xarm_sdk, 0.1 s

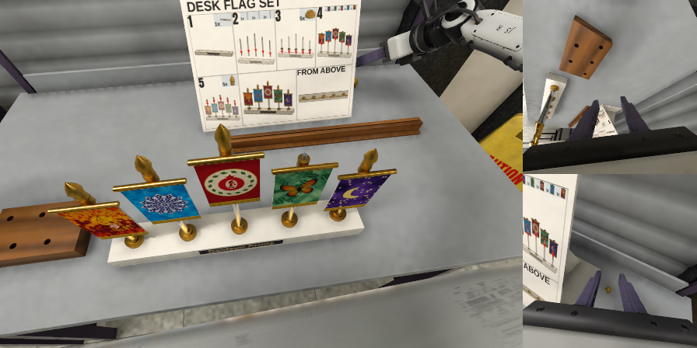R 757 -419 93, 69 27 -67, 36 -93 -1, 41. L 461 411 195, 42 -53 -74, 78 62 0, 51. Base. Head -10 55. Camera 141 -12 483, 56 -10 -82, -17 -99 0
right.set_servo_cartesian([757.0, -418.5, 93.3, -179.4, -48.1, 20.5])
right.set_gripper_position(275)
left.set_servo_cartesian([461.4, 411.2, 195.1, -179.7, 42.2, 128.7])
left.set_gripper_position(337)
base.move(0.0, 0.0, 0.0)
head.move(-9.9, 55.0)

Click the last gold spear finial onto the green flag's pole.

right.set_servo_cartesian([757.0, -418.5, 88.0, -179.5, -48.1, 20.5])
left.set_servo_cartesian([461.4, 411.2, 189.9, -179.7, 42.1, 128.7])
base.move(-0.1, 0.0, 0.0)
